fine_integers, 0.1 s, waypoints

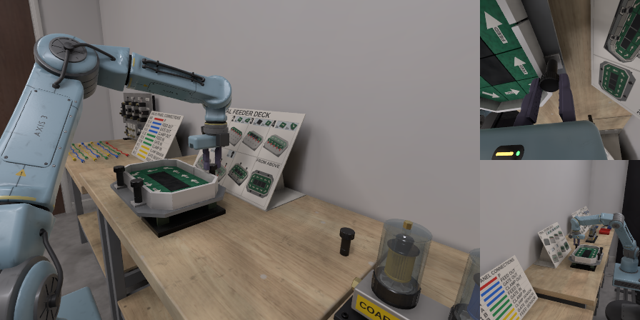R 528 183 120, 0 0 -100, 100 -3 0, 26. Base. Camera 124 -380 315, 64 73 -26, 75 -66 2
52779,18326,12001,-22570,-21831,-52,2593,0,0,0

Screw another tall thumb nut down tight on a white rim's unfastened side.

52201,17329,11996,-29813,-9948,-21,30,9,-53,2
